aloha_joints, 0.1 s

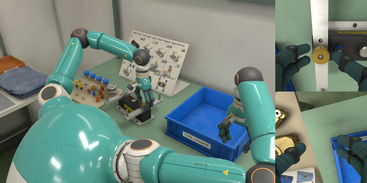R joints 107 111 -53 118 118 -105 -42, 368 -380 183, 0 0 -100, 15 99 0, 51, tips 0 -34 145, 12 34 147, -12 34 147. L joints 141 62 -98 113 -65 76 153, 441 94 91, -1 -2 -100, 19 98 -2, 35, tips 0 27 145, 12 -26 146, -12 -26 147. Torso joints 382. Camera -286 -602 774, 60 61 -52, 69 -72 -4
[2.459, 1.084, -1.718, 1.973, -1.134, 1.327, 2.674, 0.28, 0.000, 0.027, 0.145, 0.012, -0.026, 0.146, -0.012, -0.026, 0.147, 1.874, 1.944, -0.927, 2.060, 2.057, -1.840, -0.735, 0.40, 0.000, -0.034, 0.145, 0.012, 0.034, 0.147, -0.012, 0.034, 0.147, 0.382]

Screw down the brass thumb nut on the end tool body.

[2.459, 1.085, -1.718, 1.974, -1.135, 1.327, 2.674, 0.24, 0.000, 0.024, 0.145, 0.012, -0.022, 0.146, -0.012, -0.021, 0.147, 1.874, 1.944, -0.927, 2.061, 2.057, -1.840, -0.735, 0.40, 0.000, -0.034, 0.145, 0.012, 0.034, 0.147, -0.012, 0.034, 0.146, 0.382]
